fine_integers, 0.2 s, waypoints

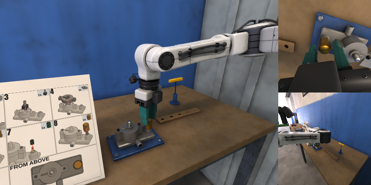R 755 198 87, 0 0 -100, -54 84 0, 38. Base. Camera 354 363 364, 88 -29 -37, -31 -95 -2
75501,19818,8739,8782,-30143,45,3786,0,0,0

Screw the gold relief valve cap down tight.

75495,19747,8752,12694,-28743,-14,3786,-4,-2,0
